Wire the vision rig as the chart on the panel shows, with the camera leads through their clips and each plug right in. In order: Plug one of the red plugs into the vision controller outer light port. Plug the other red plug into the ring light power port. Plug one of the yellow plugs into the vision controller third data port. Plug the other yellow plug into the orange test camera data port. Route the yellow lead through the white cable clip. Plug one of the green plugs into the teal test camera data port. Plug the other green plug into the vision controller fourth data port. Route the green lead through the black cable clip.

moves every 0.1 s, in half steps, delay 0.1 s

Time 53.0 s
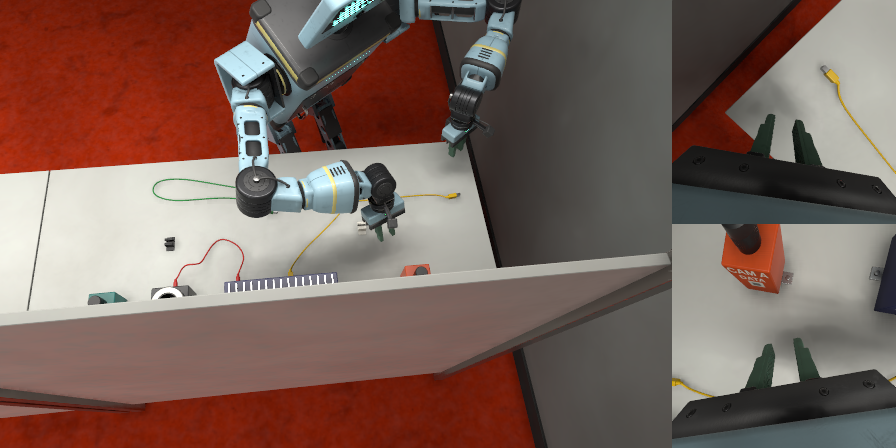C566 R541812378518593469413500451028e457749380 L599812450511598487425500434026e622741527

R491500511506494503500 L503502489501486501500
R478500524510488507500 L507504473503472503500
R466498536513482510500 L513508459506456506500
R458498543517476512500 L516510448506444509500
R463498539515478513500 L515510444506438509500
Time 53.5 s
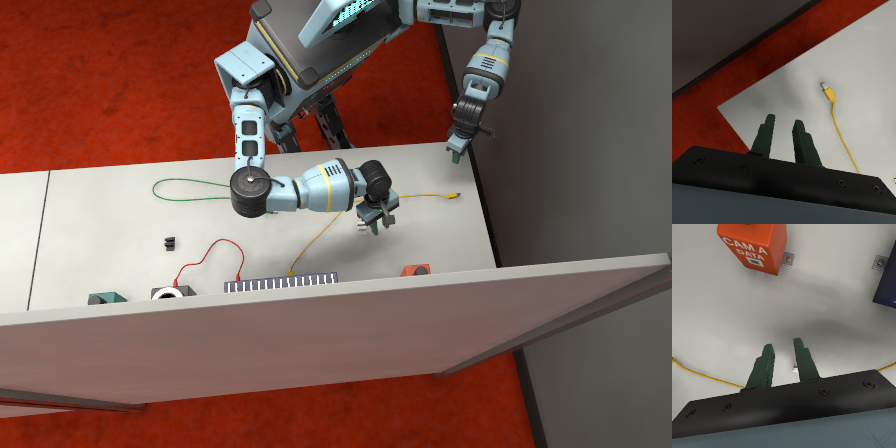C566 R536812385516596479419500441028e454748380 L602813444511599493445500417026e620742521

R474498528511484511500 L515510444504438507500
R487498515 L516512442503438509500e475512446
R496500504 L516516445501438510500e474512447
L513524448500444508500e475524452
L510534453498452507500e479532462
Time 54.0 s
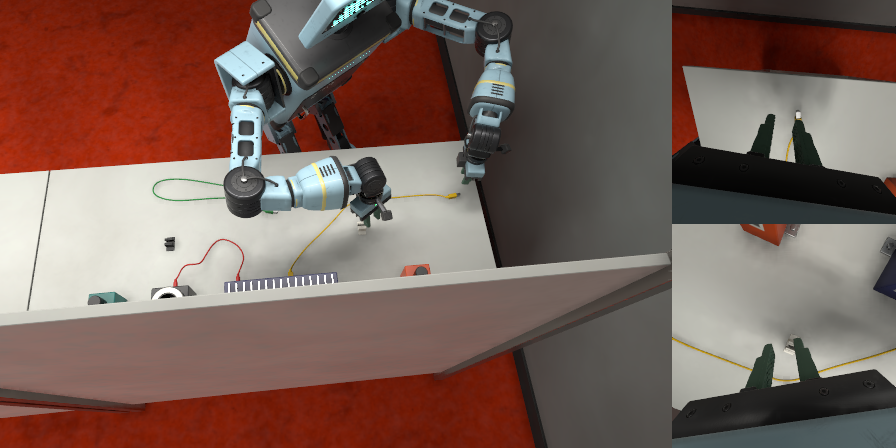C566 R531812390511598487425500434028e450748380 L606817428503600501501501400026e613746504

L507536470499470504500
L504534487499488501500
L501518496
hold
hold
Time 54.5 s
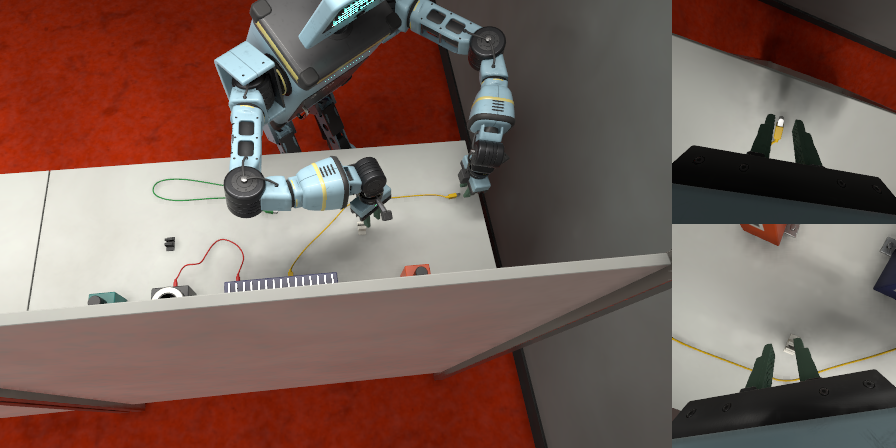C566 R531812390511598487425500434028e450748380 L607824423500600500520500402026e610752498

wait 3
R497502500 L499500499
hold
R499500499
hold
hold
L494512500500498500500
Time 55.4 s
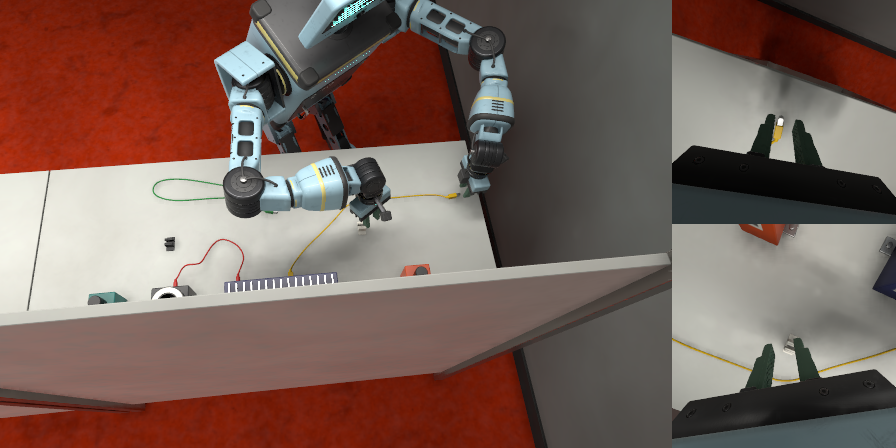C566 R531812390511598487425500434028e450748380 L607824423500600500520500402026e610752498

L490524501500496500500
L490534501
L494536500
L497532500
L500520500
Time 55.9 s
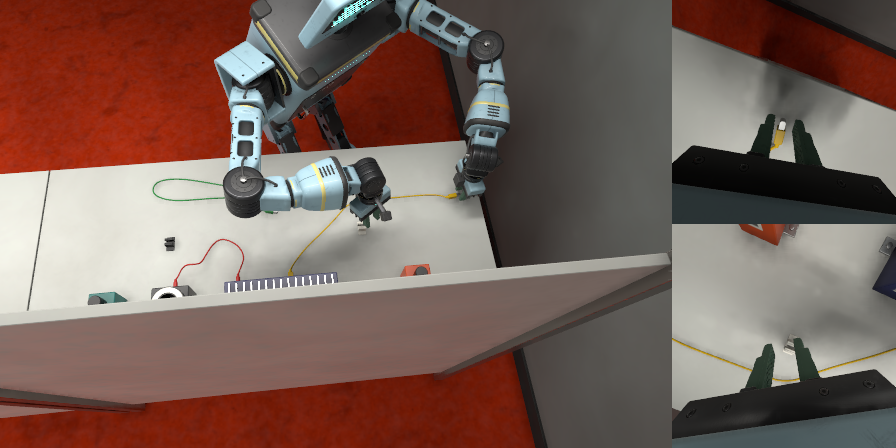C566 R531812390511598487425500434028e450748380 L605831423500600500522500402026e609756497

L500508500
hold
hold
L499504501500500500474
hold
hold
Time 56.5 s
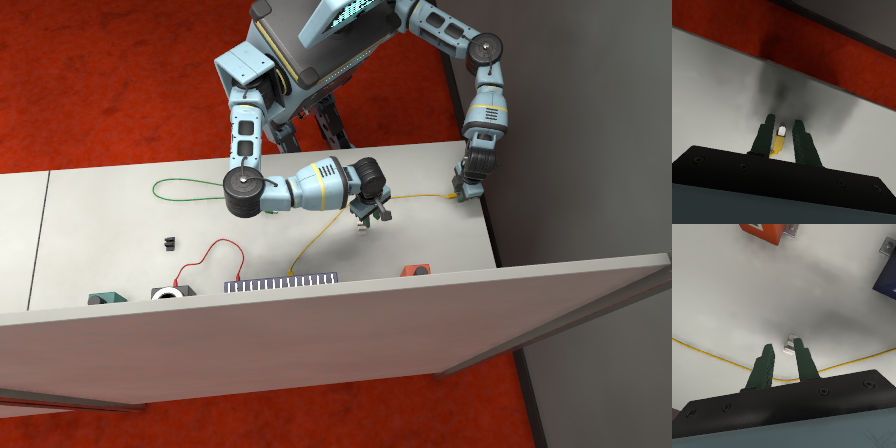C566 R531812390511598487425500434028e450748380 L605833423500600500522499402026e609757497

hold
hold
hold
hold
hold
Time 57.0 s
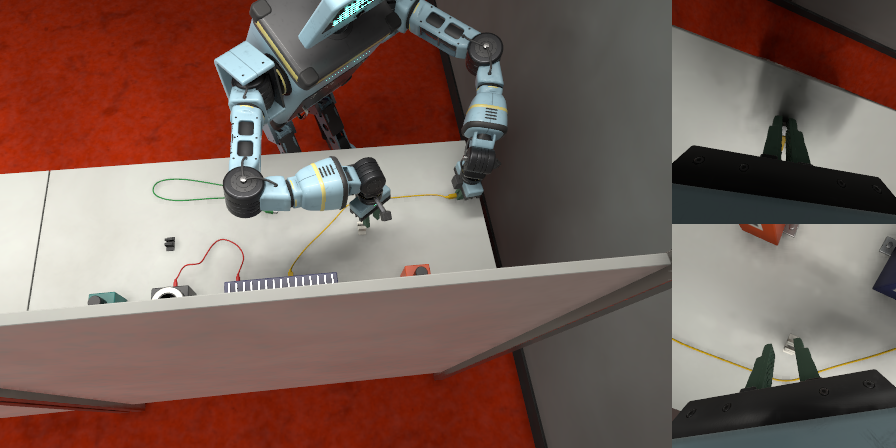C566 R531812390511598487425500434028e450748380 L605833423500600499522499402007e609757497

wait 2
L501488501
R501500501501500499500 L500472500
R510498513504500493500 L496452499494508500500
R521498527509500486500 L490444501487518498500
R540496550514500475500e499512499 L480452503476532498500
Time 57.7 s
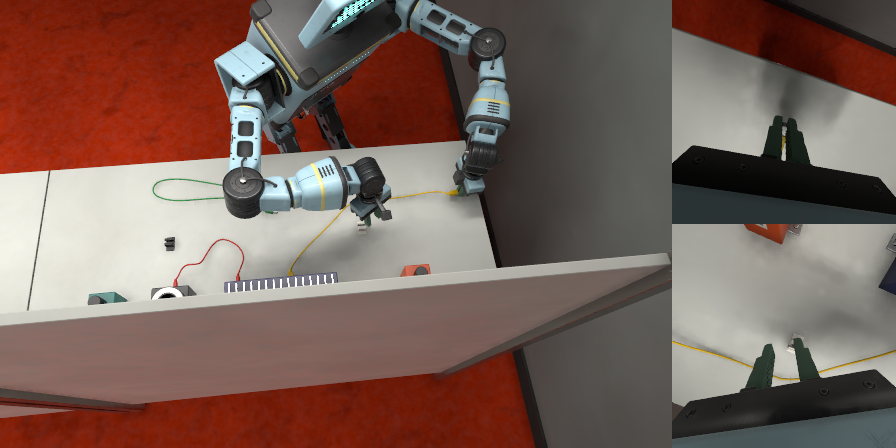C566 R532812391515598489425504434028e450749380 L604826423500600497517496402007e610754498

R559494569520500463503e499516499 L472466502467544498500
R564492577523502458500e499524499 L466480502463550502500
R565490579525504456500e501532499 L462486501462550507500
R565490579527504457500e507538499 L459494504463550511500
R565488579526504458500 L458492505464552512500e523530558
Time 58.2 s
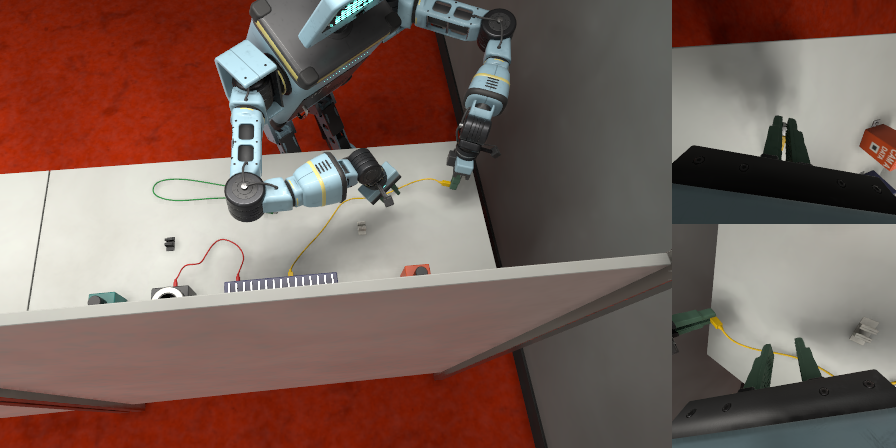C566 R549810411549587507432543440031e450754379 L595818423491594466476465410007e619752513

R563494570522504462500 L457494508466552517500e518538550
R561500560520504466500 L458492505467550521500
R556516546514504478500 L453502504471548522500
R549522527507502487500 L452504499473544521500
R538524516504502493500 L460514494481530515500
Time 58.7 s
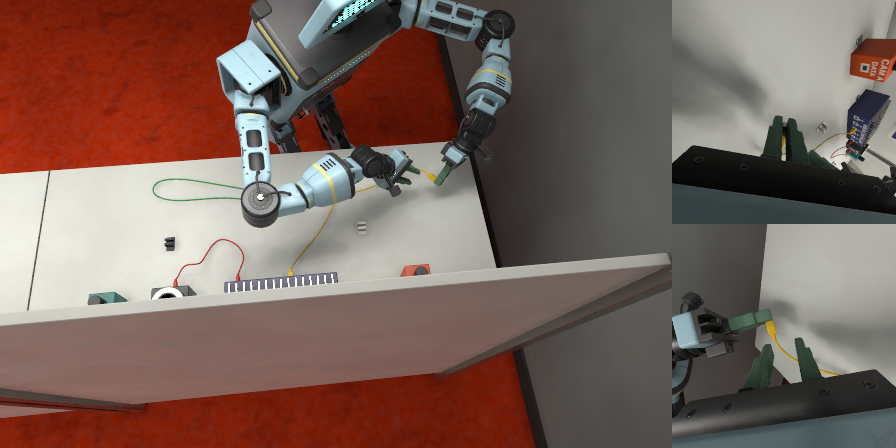C566 R565811427571568518446569452031e457766380 L583817425456576452449435443007e623763525

R524522510 L473518490491516508500
R511512503 L485512493
R503504500
hold
hold
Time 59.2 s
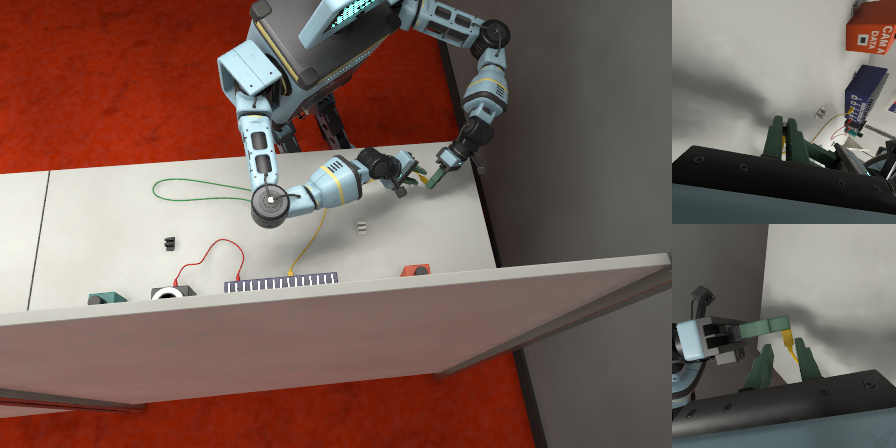C566 R570814428573566518447571453031e462771381 L578820423447571453447429453007e622771524

R503508500
R507518502500498500500
R514524506
R520526506
R517520503
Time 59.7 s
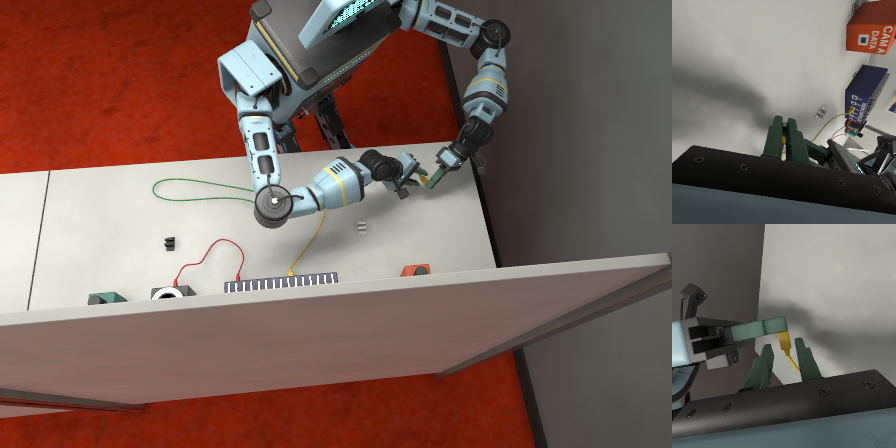C566 R572818429572566519447571453031e464773382 L578820423447571453447429453007e622771524

R511512503
R506506500
R501502501
hold
R500500500499500499469
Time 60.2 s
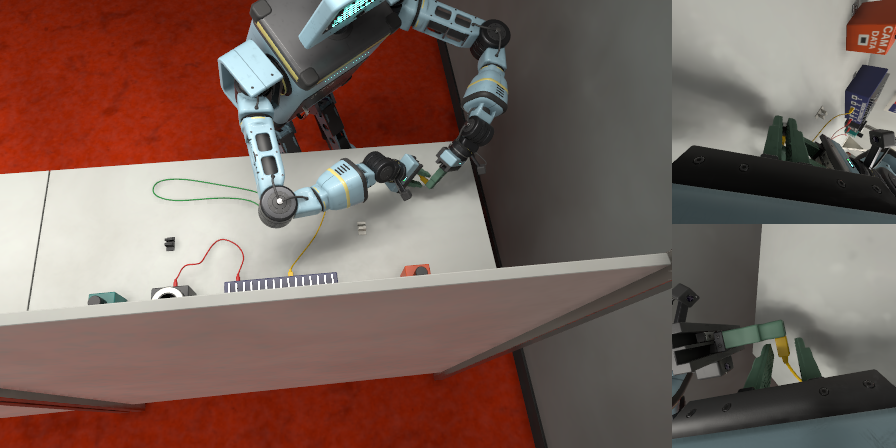C566 R574821430572566519447571453031e467776383 L578820424447571453447429453007e622771524

hold
hold
R500500500
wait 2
L500500500500500500519
hold
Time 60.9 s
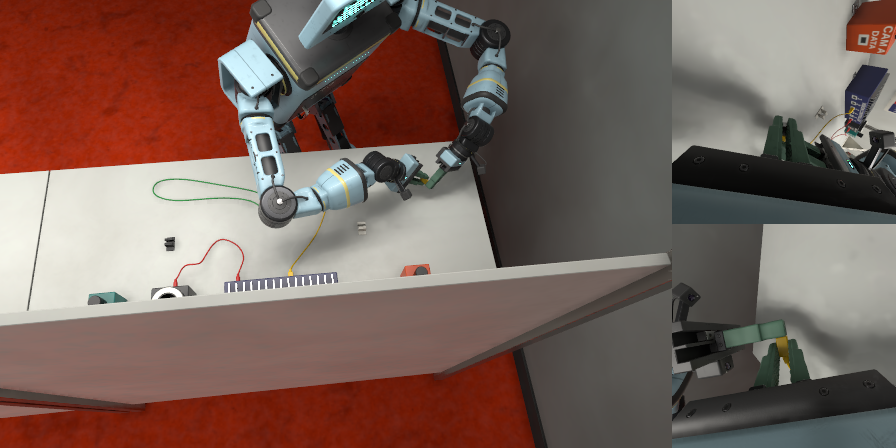C566 R574821430573566518448571452014e467776383 L578820423447571453447429453007e622771524

hold
hold
L504496504
L511488509
R501498496499502504500 L518476516501500499500
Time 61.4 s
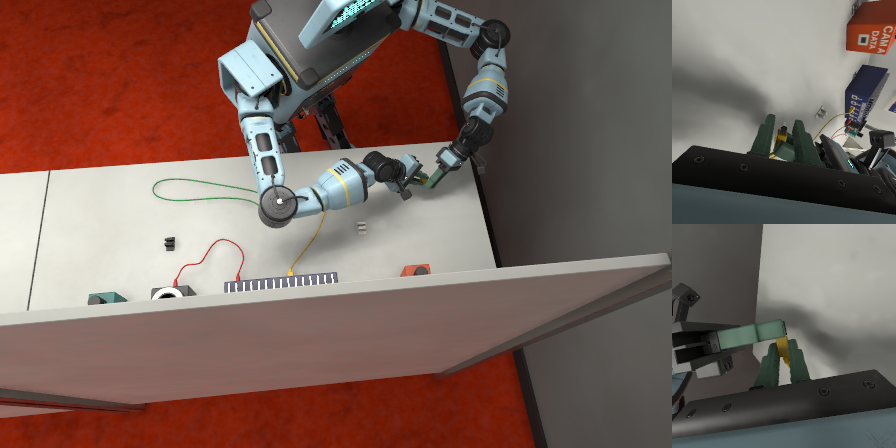C566 R574821430573566518448571453014e467776383 L578820424447571453447429453026e622771525

R503498486496506507500 L525468523503500497500
R508496462489514514500 L534468534506498492500
R512494432480526525500e537454503 L539476543512498480500e510452530
R515490410476536535500e558438511 L542486549519496471500
R514490403475540541500 L543496550523496464500
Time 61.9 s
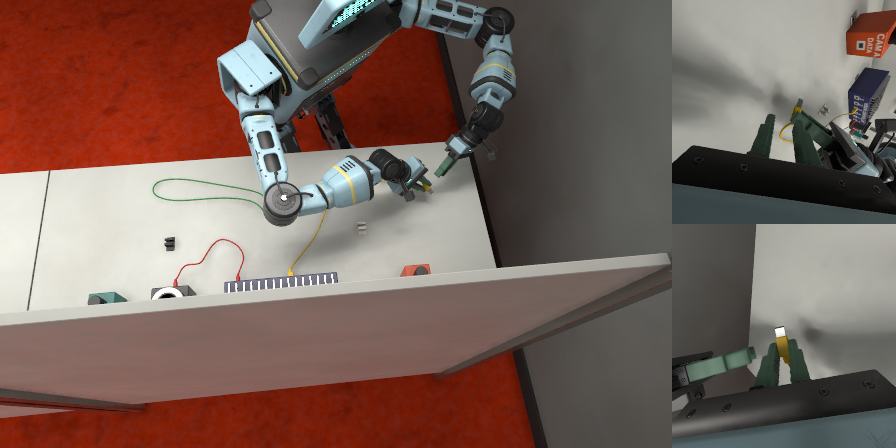C566 R576820421566575504435560454014e472770384 L586813432453577456442436449026e624764531

R513490401477540545500 L543502553525496459500
R511486400480540548500 L543500553525496456500
R510488404485538545500 L543500553525496456500
R510490410488532539500 L542500551523498458500
R510498412491526531500 L536498546522498462500
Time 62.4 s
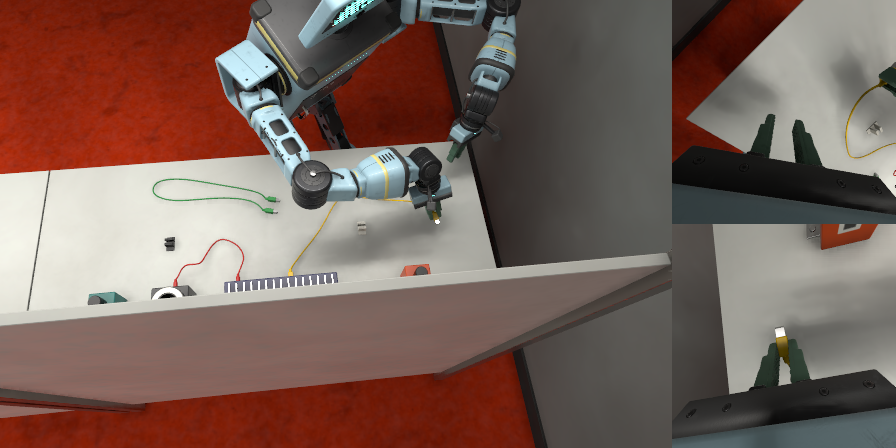C566 R579817394525592471405518476014e491757391 L598812446488596474427474436026e624751534

R508508414495518521500 L528498534517498472500e494468491
R507516424498510513500 L517498523512500480500e496480493
R505516442 L507500510e497492494
R503512463 Le500498500
R503506483 L500500500
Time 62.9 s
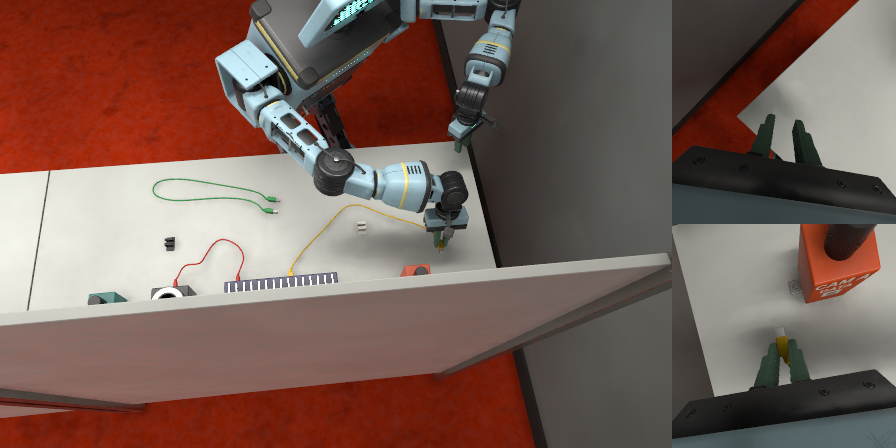C566 R581818373503594465401500490014e503758400 L604812454512598486425500434026e623745533

hold
hold
hold
R487504498
R473508495
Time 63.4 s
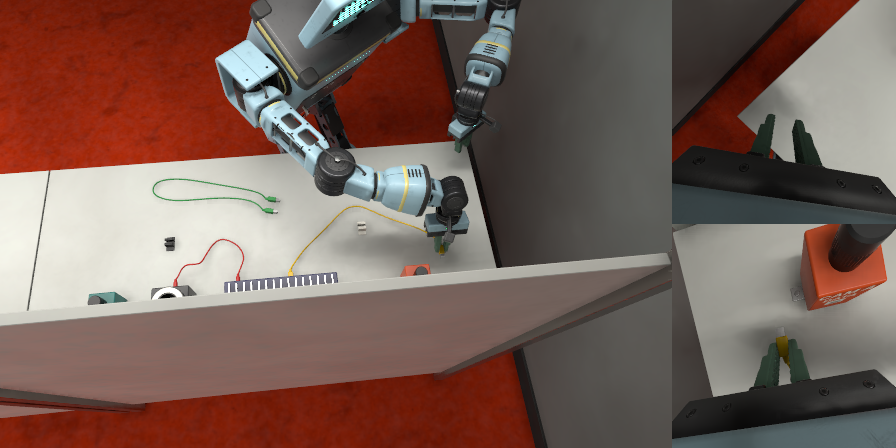C566 R581819371504594465401500490014e503759400 L604812454511598487425500434026e624745533

R456512492
R446516491
R441518491
R442518489
R451514487
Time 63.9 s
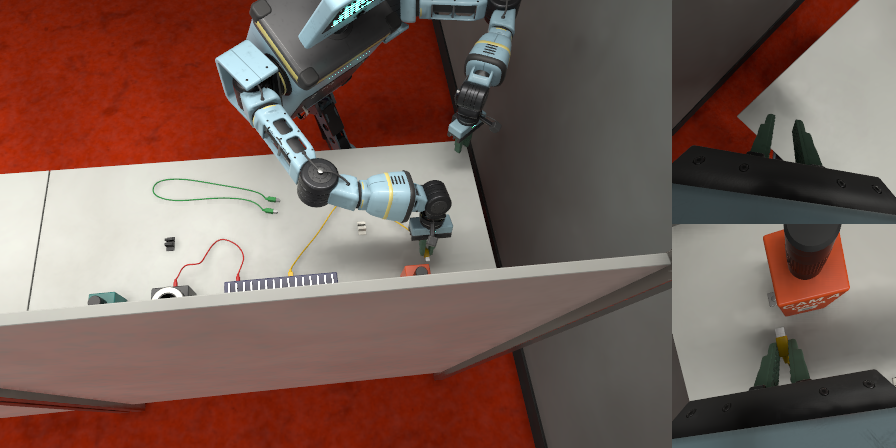C566 R569823369504593465401500489014e491759391 L604812454511598486425499434026e624745533

R461512485
R478508483
R492504480
R499500482
R502500484499500501500
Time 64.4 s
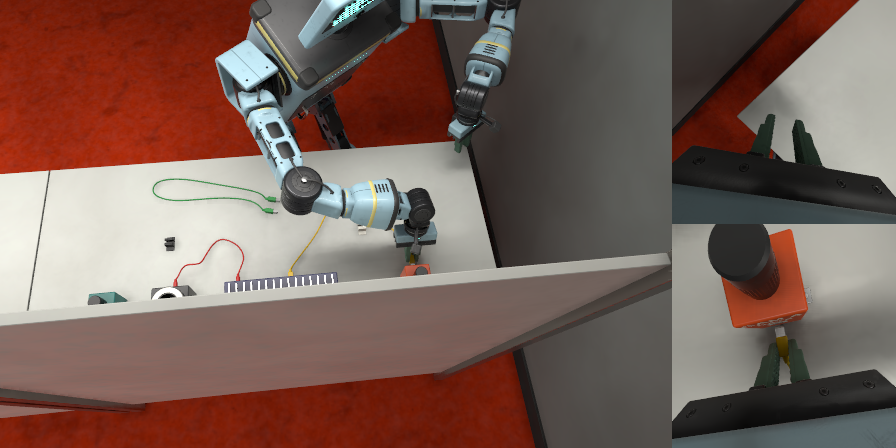C566 R560825365504594465401500490014e483759387 L604812454511598486425500434026e624745533

R502500484
R503500483
R502500482
hold
hold
R502500487
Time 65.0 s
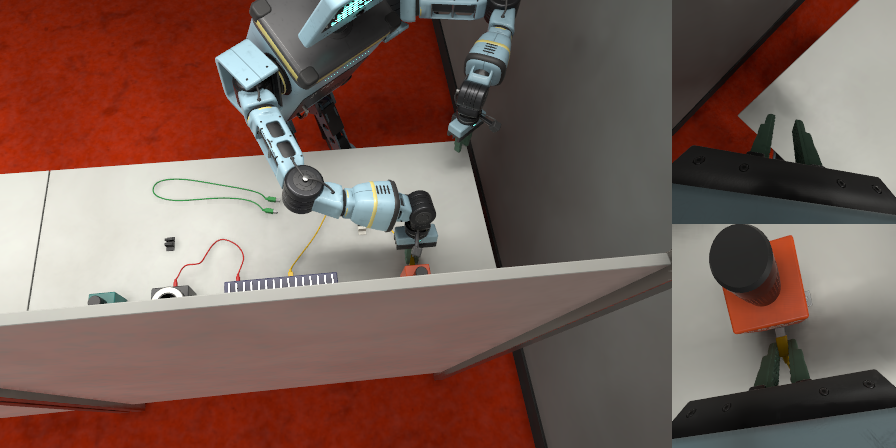C566 R560825364503594466401499490014e484760387 L604812455511598486425499434026e623745533

R502500493
R500498503
R498496513
R498494518
R500492517
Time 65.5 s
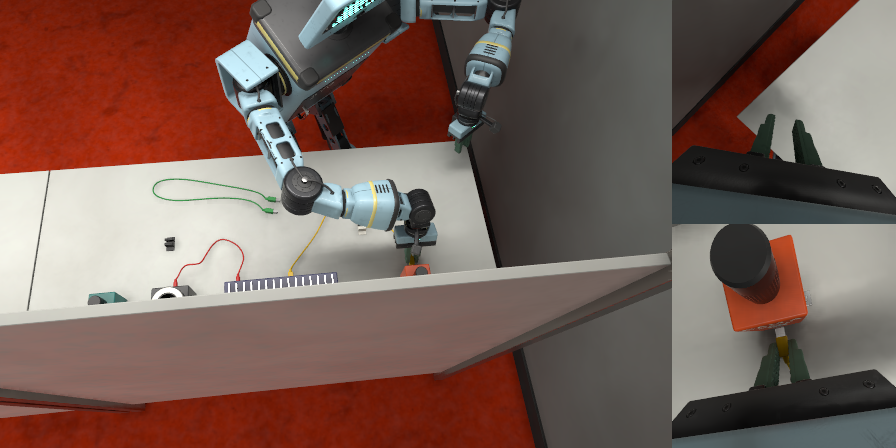C566 R560825365503593465401500490014e483759387 L604812454511598487425500434026e624745533

R498496510
hold
R500500500
hold
hold
hold
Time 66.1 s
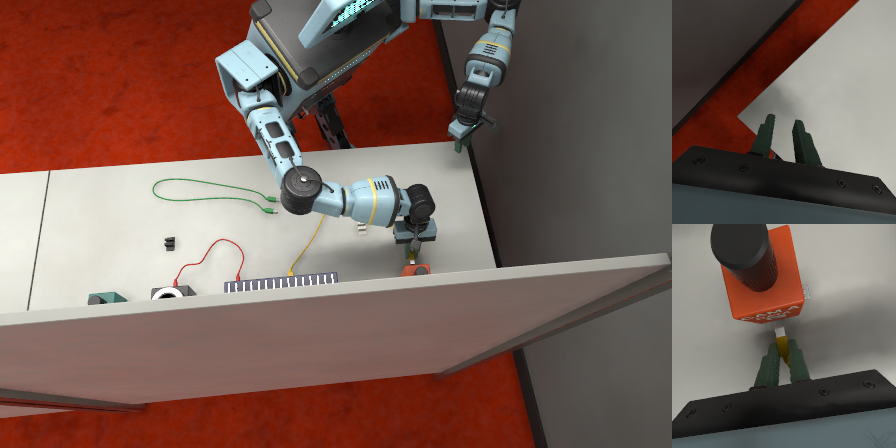C566 R560824367503593465401500490014e483759387 L604812454511598487425500434026e624745533

R501502496
R502504493
R502506490
R503506486499500499500
R502504484
R500502483
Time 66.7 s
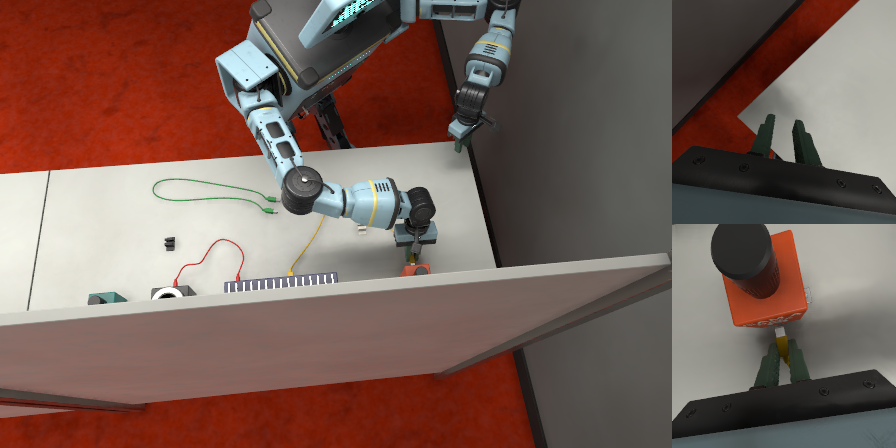C566 R561825365504593464401500490014e483759387 L604812454511598487425500434026e624745533

R500500486
R500500489
R499500490
hold
hold
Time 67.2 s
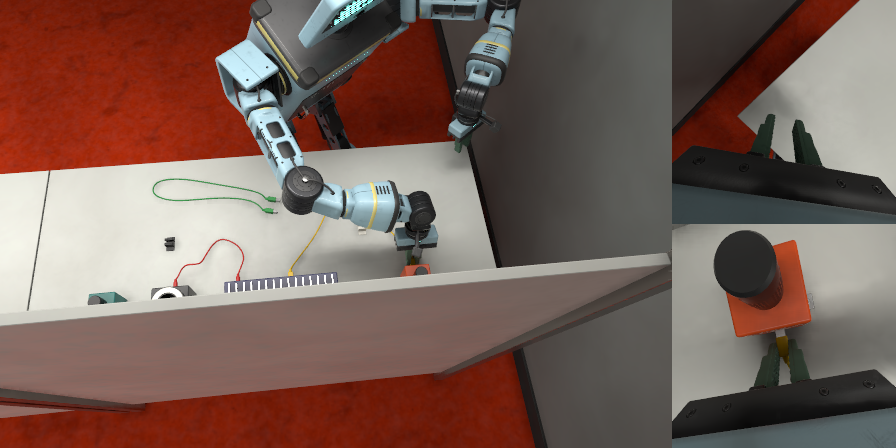C566 R561825363504593465401500489014e483760387 L604812454511598486425499434026e624745533

R500500486
R500500477
R500500477
R500500472
hold
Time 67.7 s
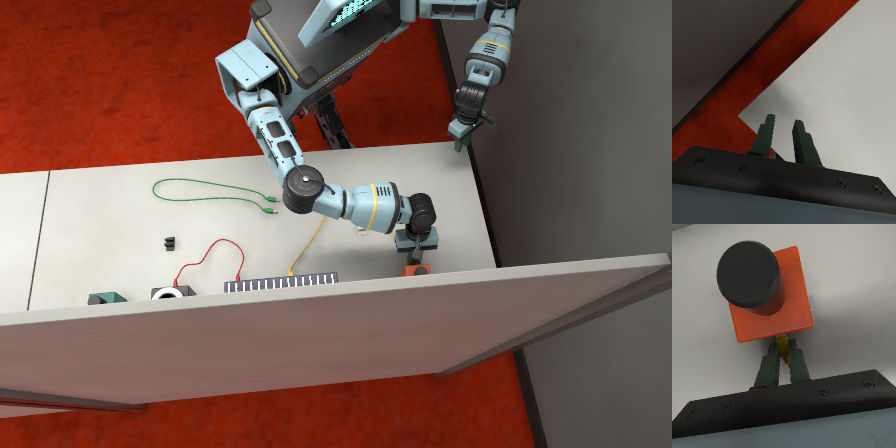C566 R561825361504594465401500489014e484760387 L604812455511598486425499434026e623745533

hold
R499500493
R499500501
R497500503
hold
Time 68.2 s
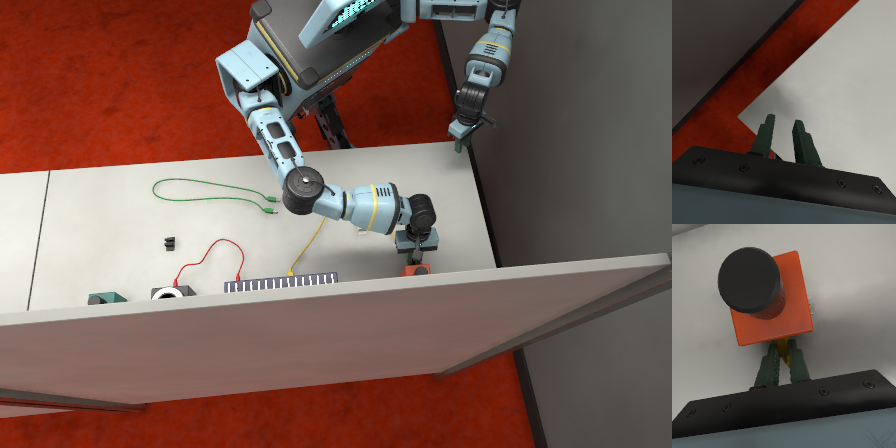C566 R561825361504593464401500489014e484760387 L605812454511598487425500434026e624745533

hold
R497500503501502501514
hold
R499498501500500500500
hold
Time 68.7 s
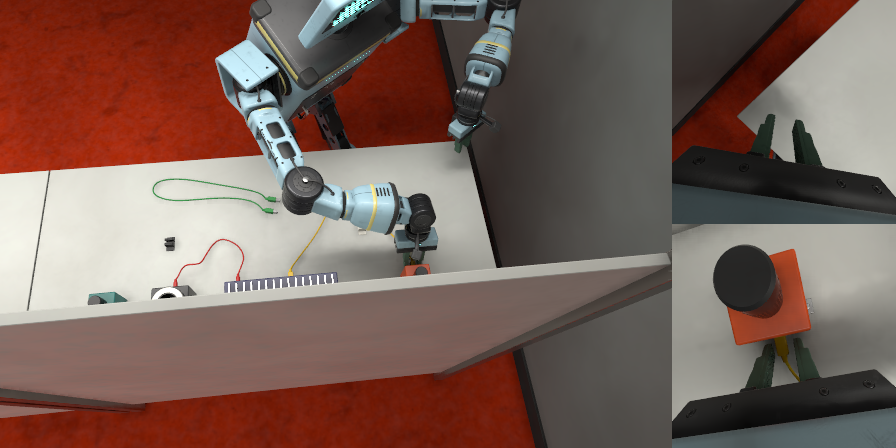C566 R561825361504593464401500490028e483760387 L604812454511598486425500434026e623745533

hold
hold
R500486508
R500470517
R493452530
R482446542
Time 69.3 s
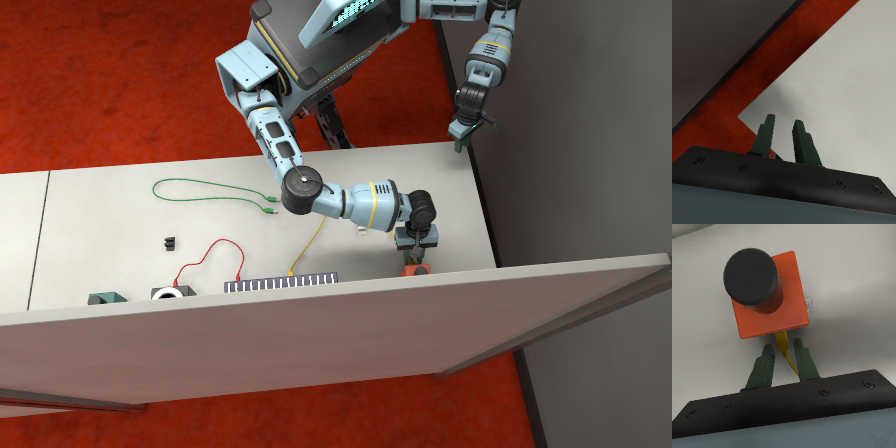C566 R561822363504593464401500490028e483758387 L604812454511598487425500434026e624745533

R465454556
R450474566
R451488559
R461496543
R480502522
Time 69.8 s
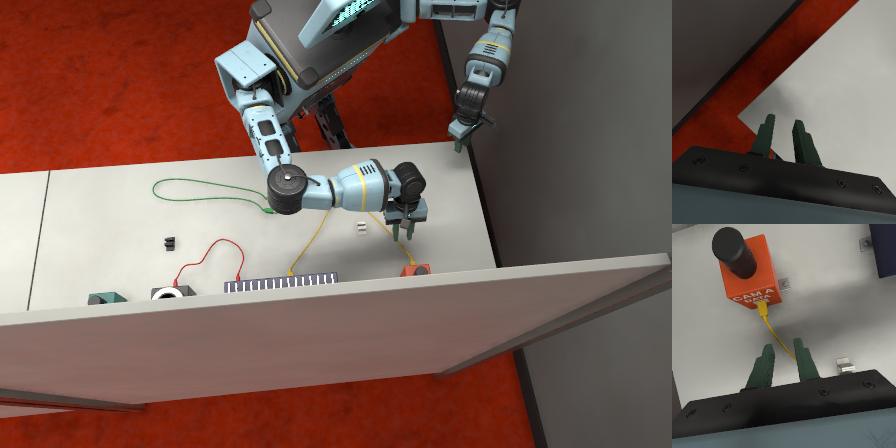C566 R551812378504593464401501489028e474752384 L604812454511598486425499434026e624745533

R494502508
hold
hold
B500499499
B498496496
R499500499 B494490489
